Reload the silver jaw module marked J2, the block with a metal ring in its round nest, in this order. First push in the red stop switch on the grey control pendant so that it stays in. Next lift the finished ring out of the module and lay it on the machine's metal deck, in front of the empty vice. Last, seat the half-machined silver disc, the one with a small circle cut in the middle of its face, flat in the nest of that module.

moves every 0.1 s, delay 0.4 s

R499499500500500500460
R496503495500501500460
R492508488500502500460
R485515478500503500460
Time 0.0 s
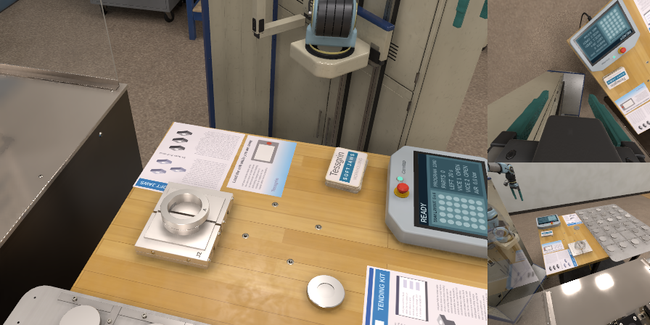C542 R629624507500600500414500449080e570547574

R479520468500504500460
R475524462500506500460
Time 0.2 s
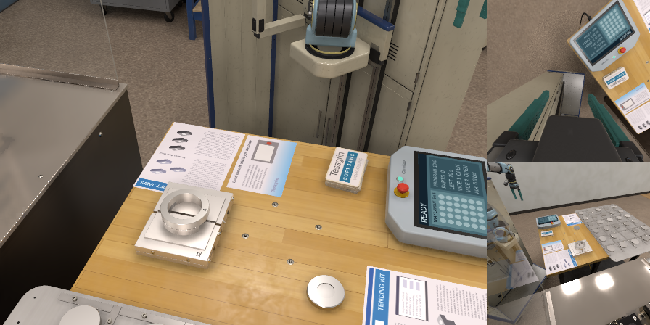C542 R629625507500600500414500449073e570547574

R474526460500506500460
R473527460500506500500
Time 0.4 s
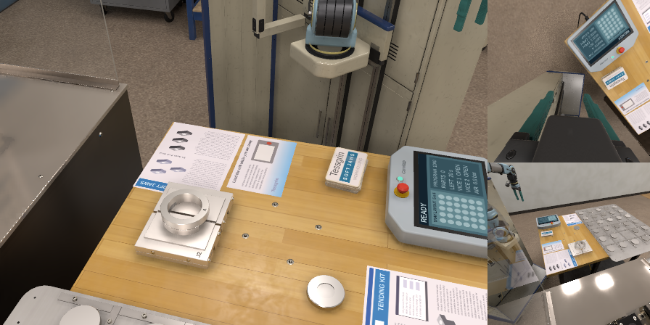C542 R627627503500600500413500451055e569547572

R473526460499506500500
R473526460499506500500
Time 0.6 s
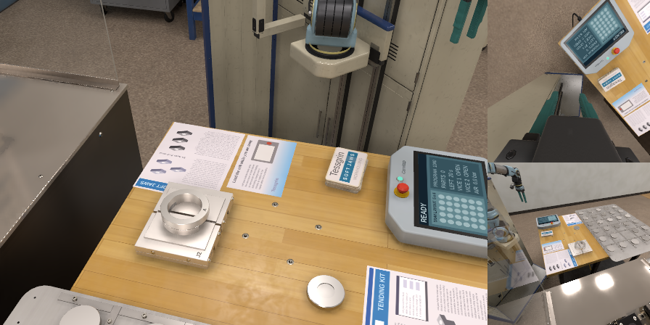C542 R622632496500600500411500454037e568547567

R474526460499505500500
R474528460499505500500
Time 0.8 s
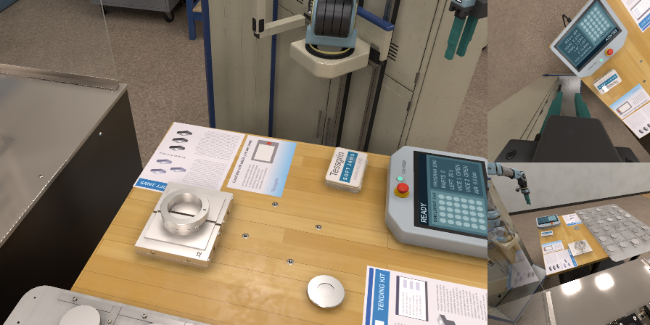C542 R616638487500600501409500458019e567548559

R474528461499506500500
R475530462499506500500
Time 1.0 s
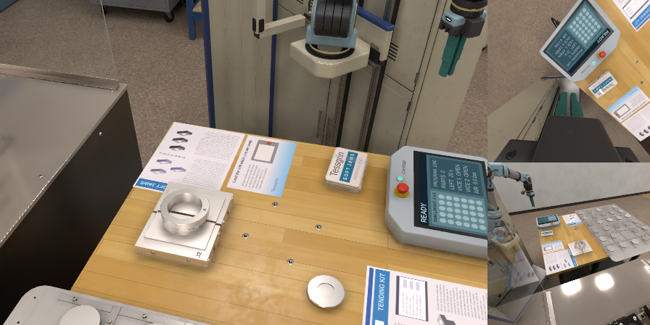C542 R610644478500600500407500462001e564549551

R476532464500506500500
R478535468500505500500
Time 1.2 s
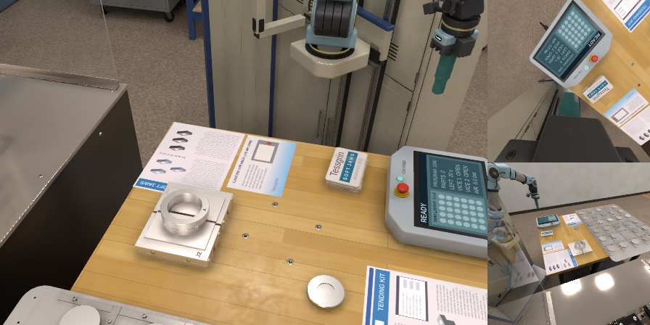C542 R604650469500600500406500466000e562551542

R482537473499504500500e490519467
R488533482e492516474
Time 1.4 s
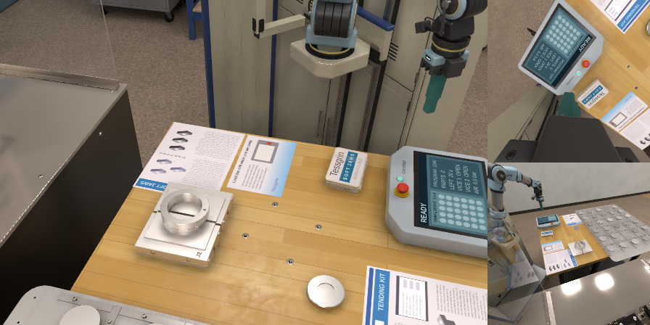C542 R599657461500600500404500470000e559554533

R494525491499501500500
R498514498
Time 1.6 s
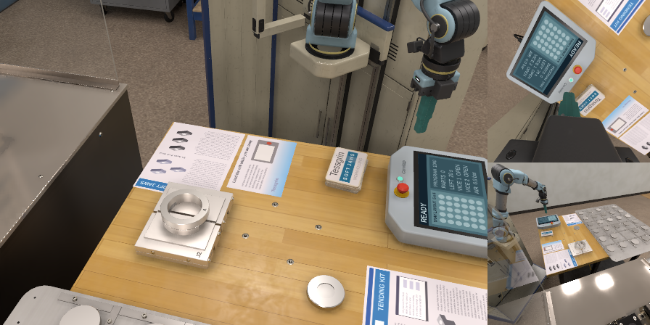C542 R593665453500600501403500475000e557558525

hold
R500500501
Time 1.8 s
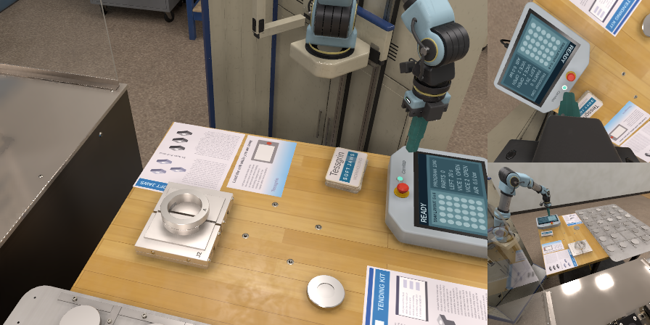C542 R590673447500600501403500477000e555562517

hold
hold
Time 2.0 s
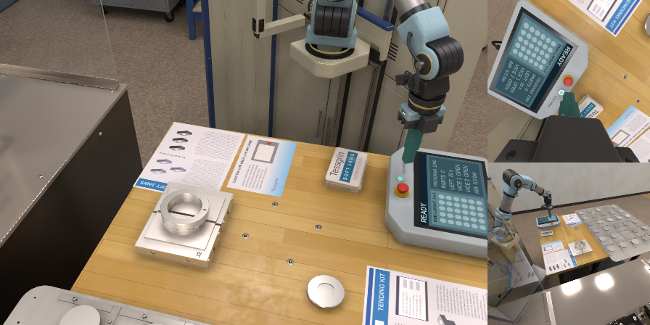C542 R589678446500600500403500477000e554565513

hold
hold
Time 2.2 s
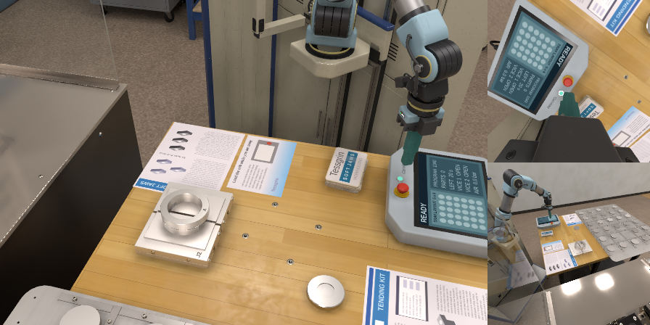C542 R589678446500600500403500477000e554565512

R500498501
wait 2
R500501500
R500507499
R501515497
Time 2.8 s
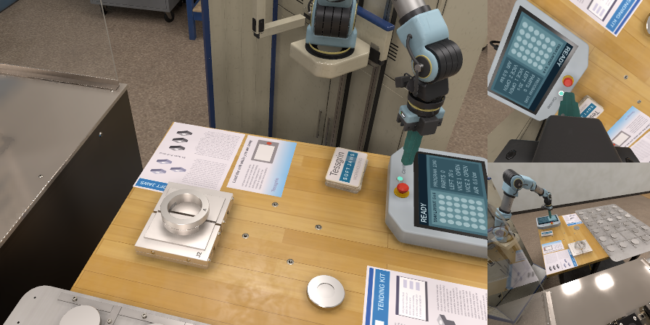C542 R589678446500600500403500477000e554565513

R502524496
R503529495
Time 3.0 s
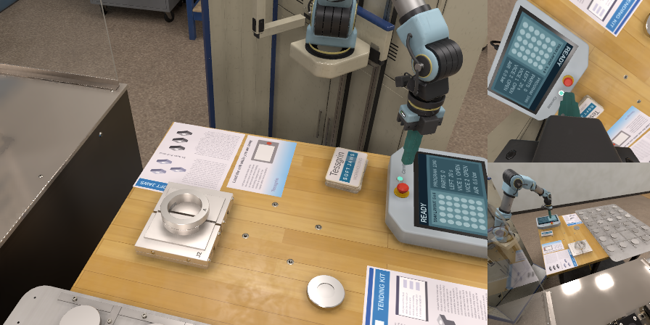C542 R589678446500600500403500477000e554565513

R502527496
R502521498
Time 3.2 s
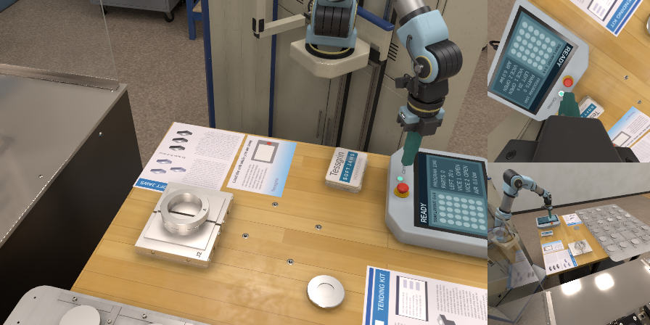C542 R589680446500600500403500477000e554565512

R500514500
R499509501
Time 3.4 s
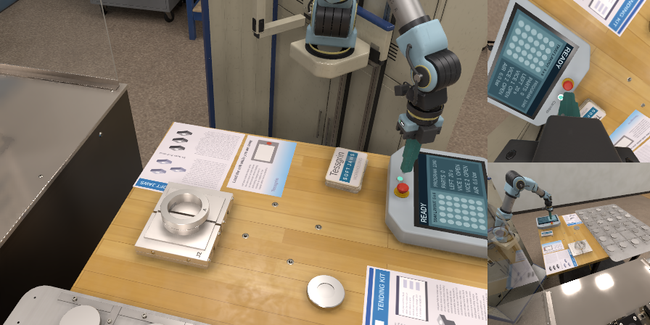C542 R590685445500600500403500477000e555568509

R499508501
R500508501
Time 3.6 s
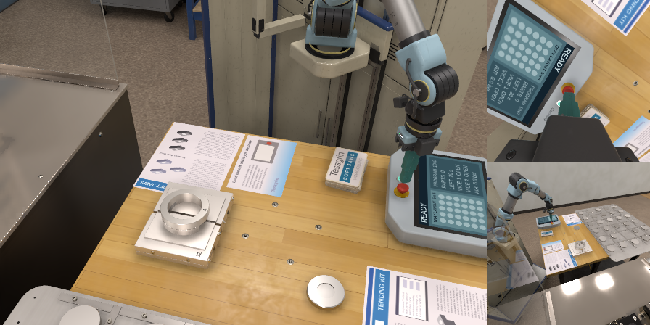C542 R590691444500600500403500477000e555571505

R501500500
R501496500
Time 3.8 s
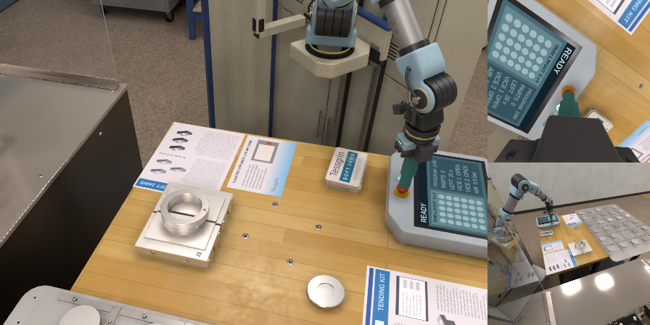C542 R591694444500600500403500477000e556572503

R500495500
hold
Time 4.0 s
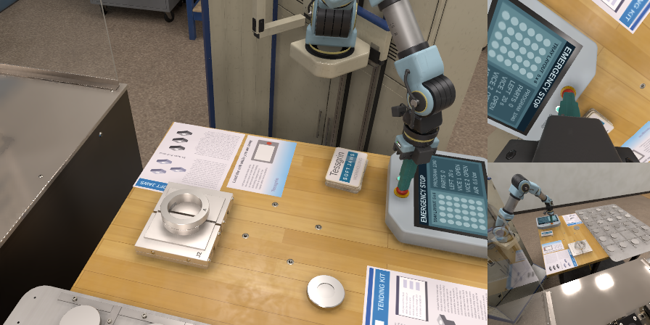C542 R590696444500600500403500477000e556573502

hold
hold
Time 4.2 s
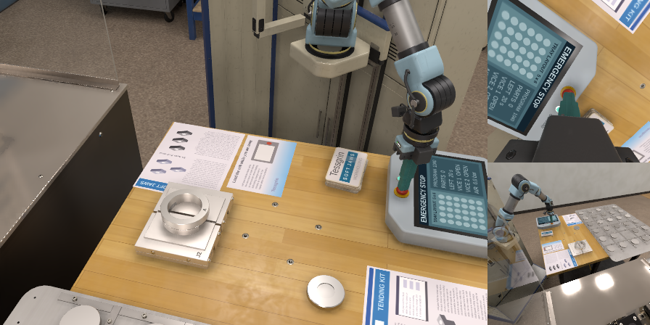C542 R590696444500600500403500477000e556573502

R500489501500500500540
R496479500
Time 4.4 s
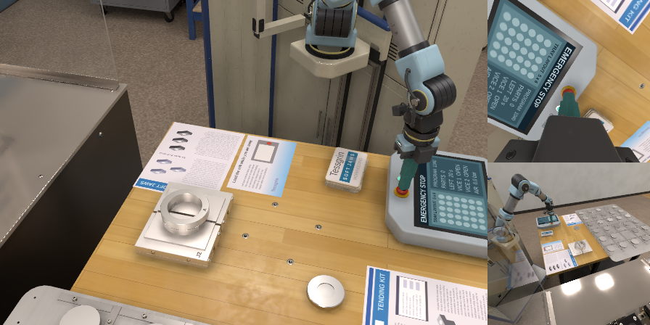C542 R590695444500600500403500477000e556572503

R483473498498503500500
R468474495496506500500
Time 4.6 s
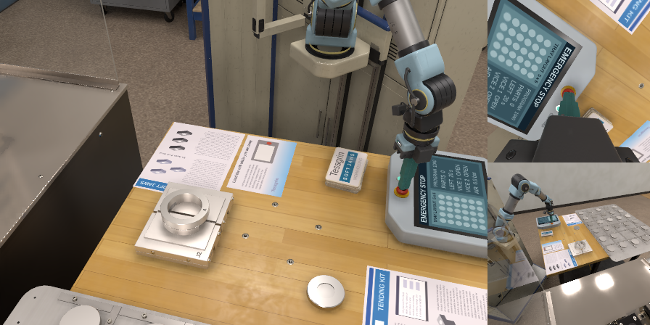C542 R590695444500600500403500477000e556572503

R457481494496506500500e481489519
R450489492496506500500e479493514
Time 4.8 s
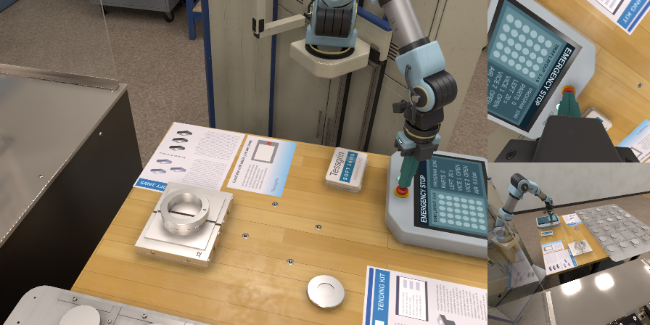C542 R590692444500600500403500477004e556572504

R447495492495507500500e480495511
R448498492495507501500e482497510
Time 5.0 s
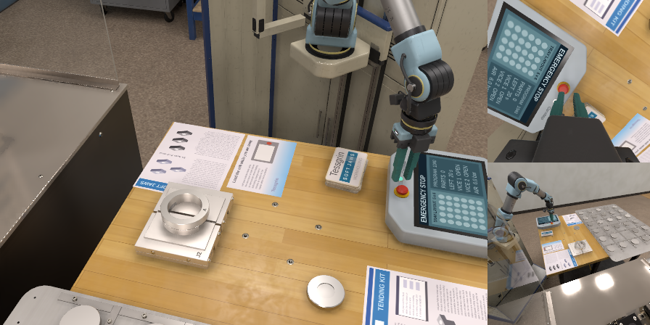C542 R585686443500600498402500481022e554569507

R448499492495507501500
R447498492495507500500
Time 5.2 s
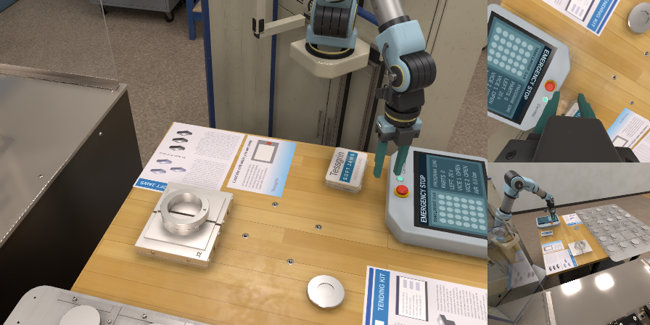C542 R575683441500600495401499485039e550566512

R447498492495506500500
R447499491495506500500
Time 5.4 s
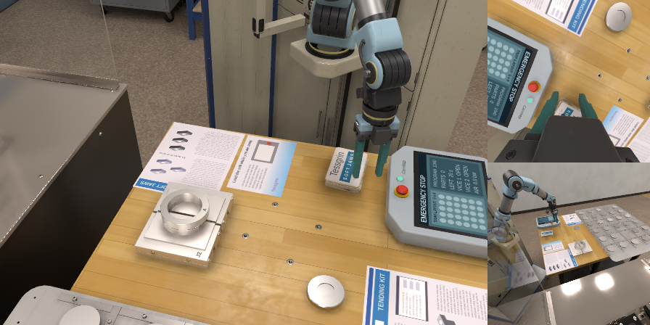C542 R564682439500600491400499490040e546565514

R448499492495507500500
R448498492495507501500
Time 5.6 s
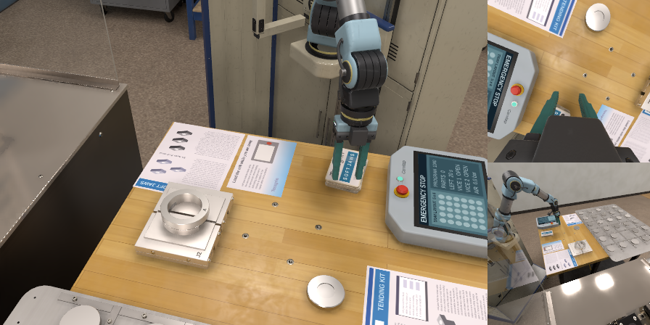C542 R552682437499599487400498496040e542565516

R448498492495507501500
R447498492495507500500
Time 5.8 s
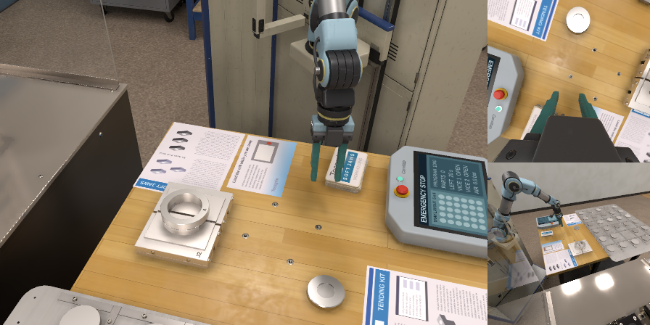C542 R540682435498599484400498500040e538565518

R447498492495507500500
R448499492495506500500e475510503
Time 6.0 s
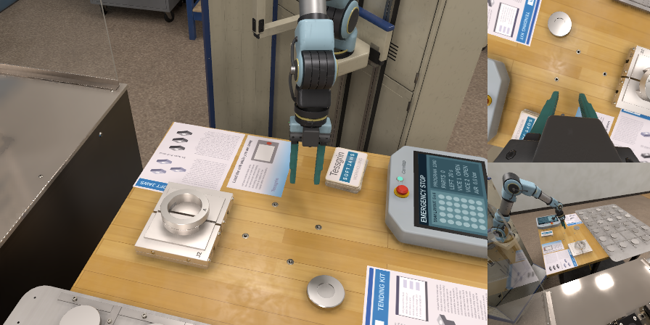C542 R529682434497598480400499506040e533566519

R448499492495506500500e474511503
R447500493495506501500e476513501
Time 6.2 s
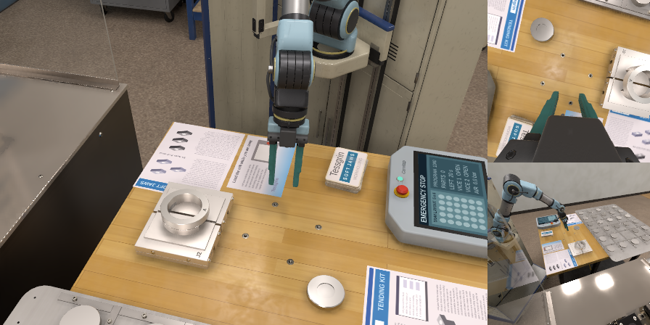C542 R517681432496597477401498511040e529567519

R451502493497504501500
R456504494498503500500
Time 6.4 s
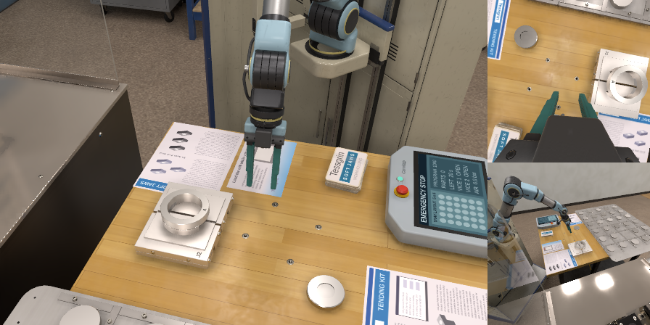C542 R506681430495596474401499516040e524569520

R469507496
R483509498
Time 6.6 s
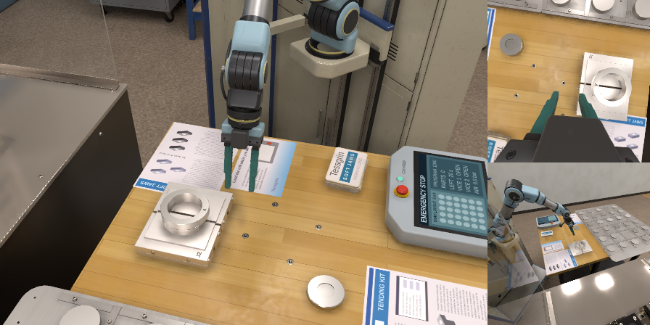C542 R494681428494595471402500521040e518571520

R493506499
hold
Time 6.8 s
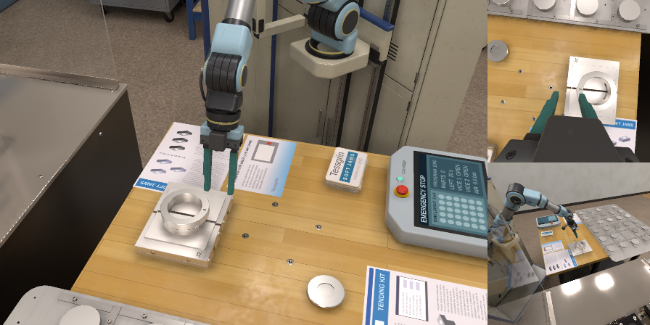C542 R483682426493595469403500523040e513575520

hold
hold
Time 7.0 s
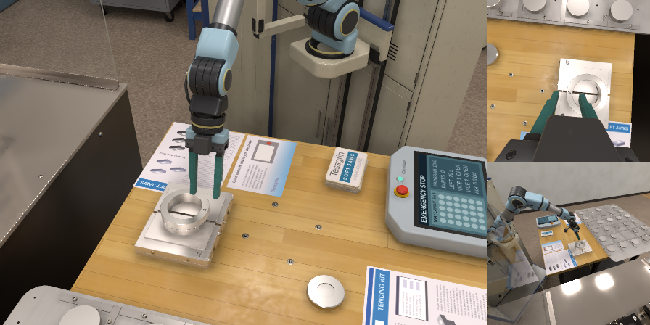C542 R477684425493595469403501524040e509578519

hold
hold
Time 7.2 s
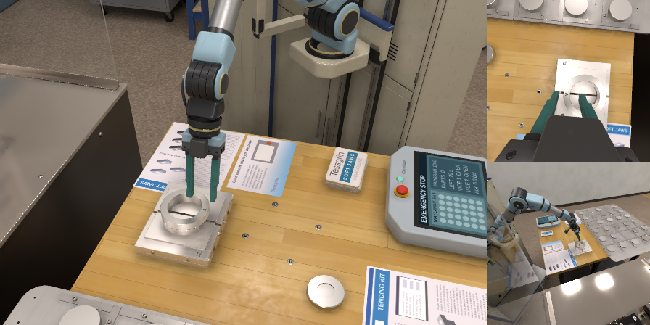C542 R476685425492595468403500524040e508580518

hold
R502499500
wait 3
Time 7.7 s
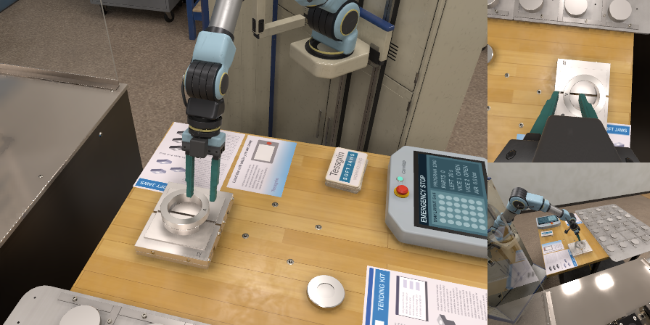C542 R476685425492595468403500524040e508579518

R501507500501500500500
R503516500502500500500
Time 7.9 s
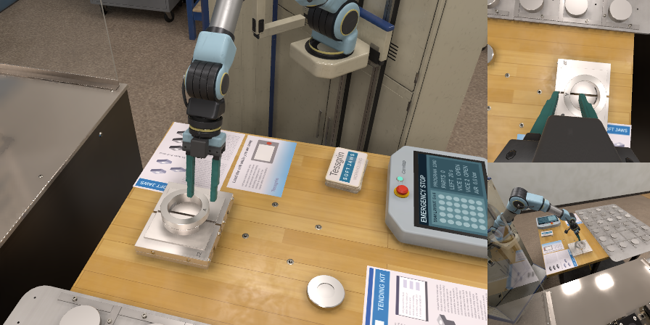C542 R477685425492595468403500524040e508579518

R503521500502500499500
R502521500502501499500
R501518500
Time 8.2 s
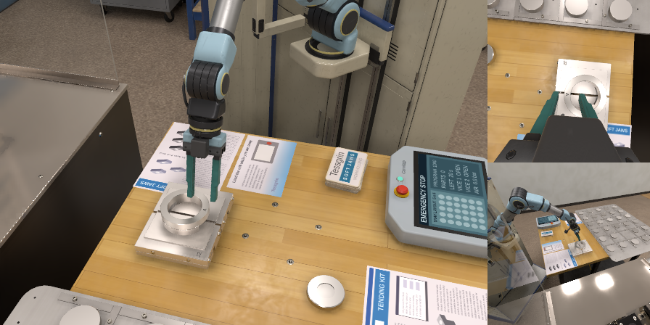C542 R477685425492595468403500524040e508579518

R501512500
R500506501
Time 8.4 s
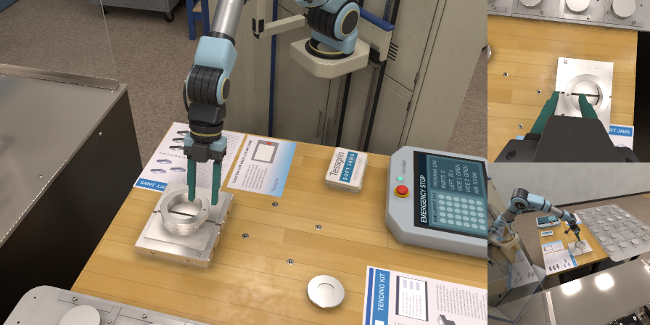C542 R477689425492595470403500524040e508581516

hold
hold
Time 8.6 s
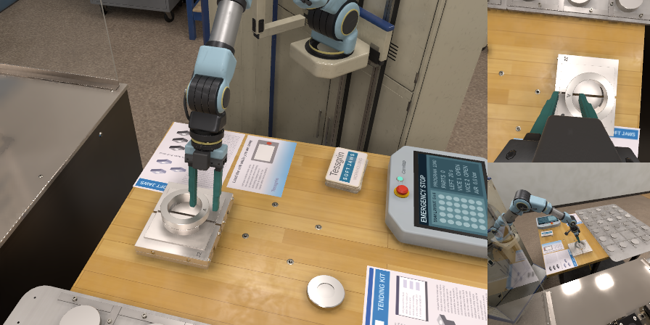C542 R477694425493596472403500525040e507583514

hold
hold
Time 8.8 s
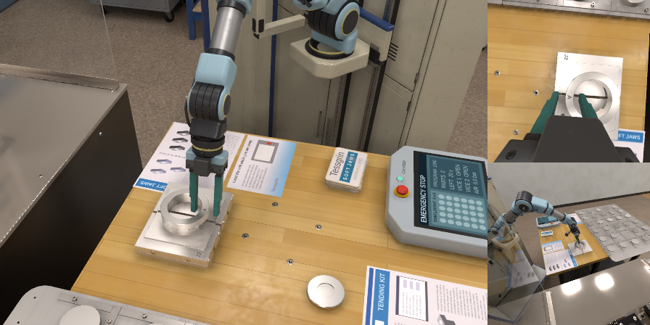C542 R478697425493596472403500525040e507585513

hold
hold
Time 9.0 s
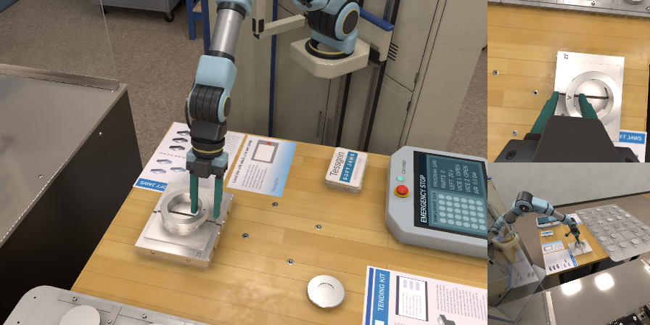C542 R478697425493596472403500525040e507585513

R499499501
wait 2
R501499500
R501499500500500500467
hold
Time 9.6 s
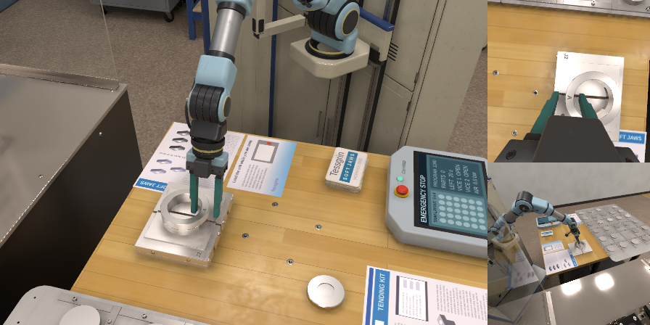C542 R477697425493596472403500525040e507585513

R500499501
hold
hold
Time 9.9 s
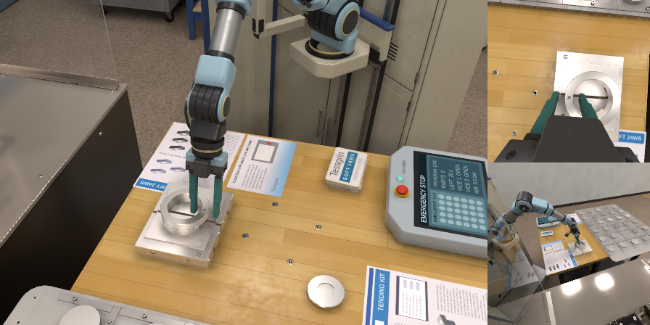C542 R477697425493596472403500525040e507585513

hold
hold
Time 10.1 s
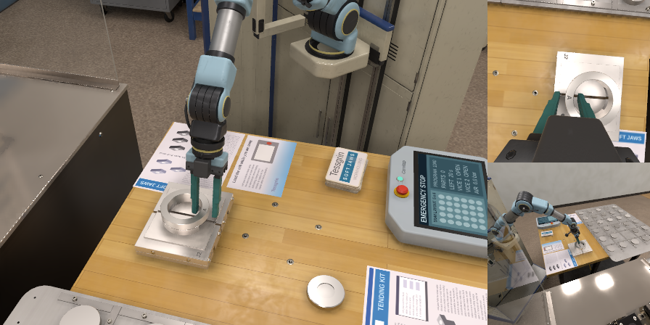C542 R478697425493596472403500525030e507585513

hold
R500488501
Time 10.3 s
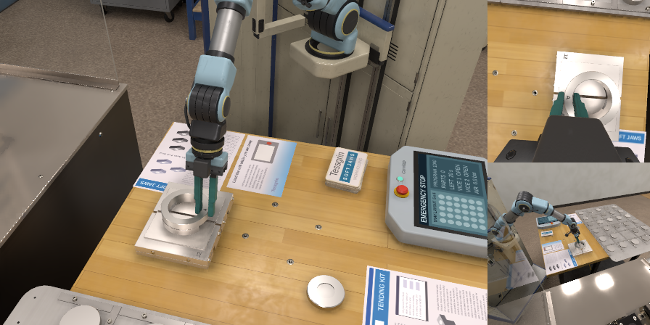C542 R477697425493596472403500525017e507585513

R498477502
R489466507500502501500
R478462513500504501500
R466469520500505500500
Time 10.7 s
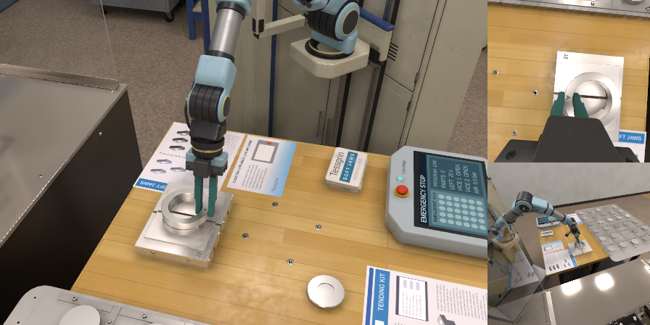C542 R477697425493596472403500525017e507585513

R458481525500506500500
R453489527500507500500e483501519
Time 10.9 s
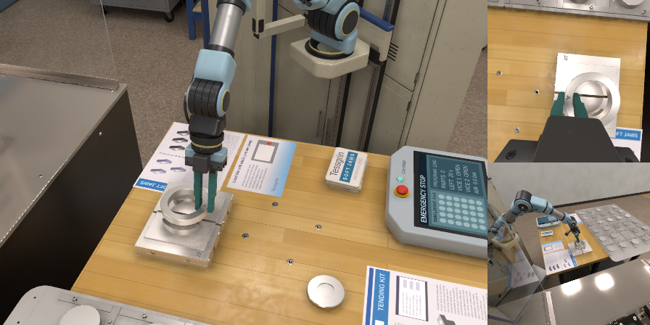C542 R477693425493596472403501525017e507583515

R453493527500507500500
R452496528500506501500
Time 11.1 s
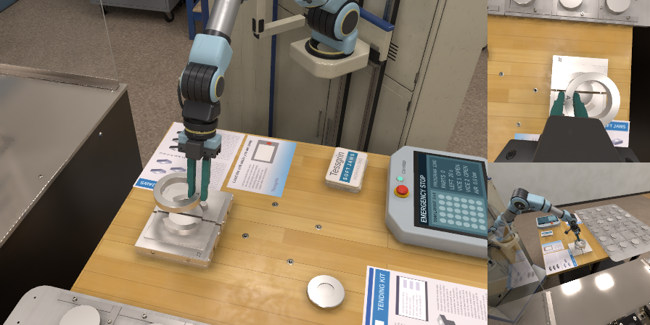C542 R472685428492596472404500528017e508580518

R453497528500506501500
R452496528500507501500
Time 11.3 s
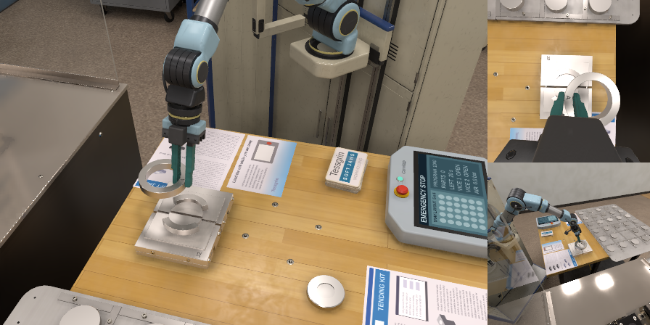C542 R463681433491596472405500532017e505579522

R452496528500507501500
R453496528500507501500
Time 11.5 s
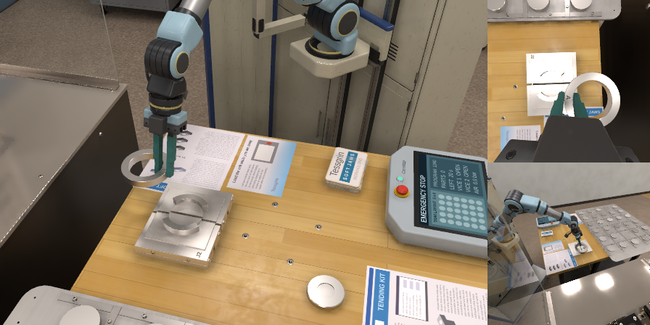C542 R453679439490596473407501538017e501580526

R453495528500506500500
R453496528500506500500
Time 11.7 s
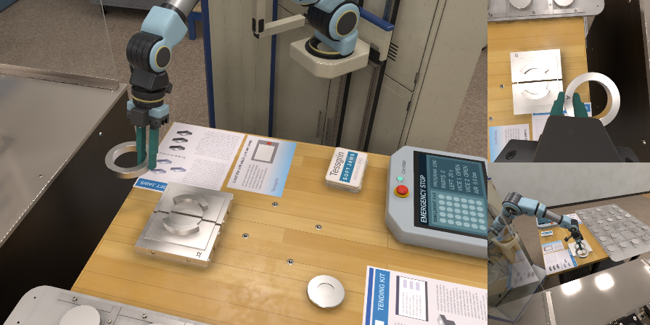C542 R442679445488596473409500542017e497581529

R452496528500507501500
R452496528500507501500
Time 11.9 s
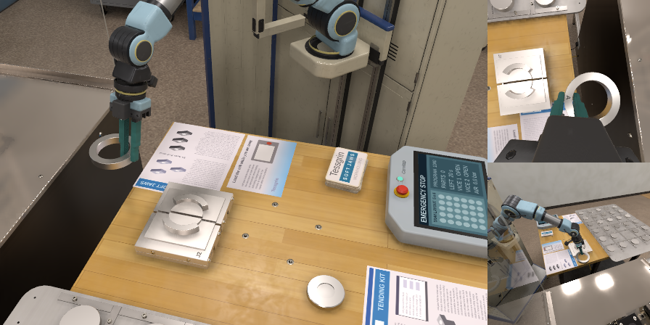C542 R431679451487596474411500547017e493584532

R453497528500507501500
R453501528500506501500
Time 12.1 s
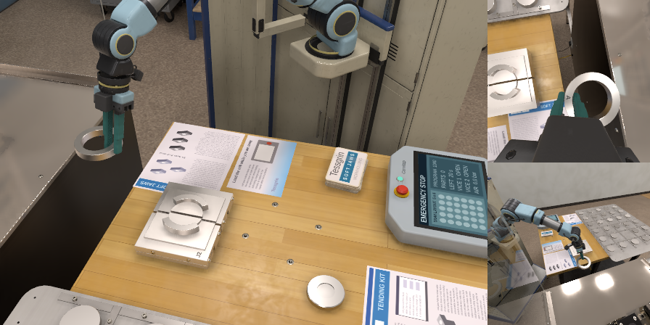C542 R421678457486596475414500551017e490587534

R455505527500505501500
R464514522
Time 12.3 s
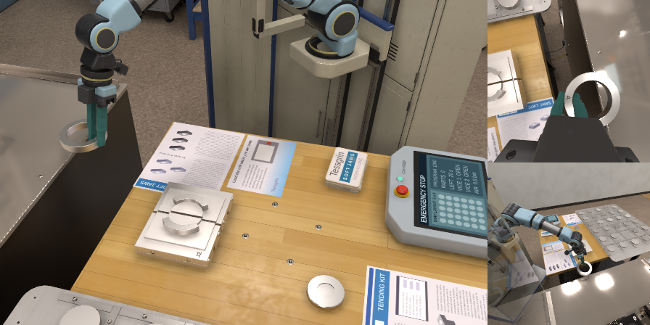C542 R410677463484596476417500555017e485591535

R475521515500501501500
R487519508500501501500
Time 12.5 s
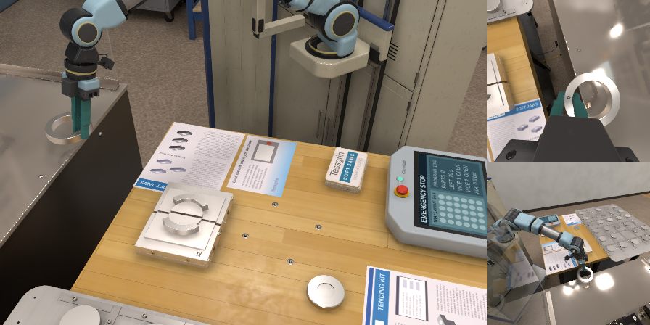C542 R400677469483596477420500559017e481596536

R496513502
R500509500
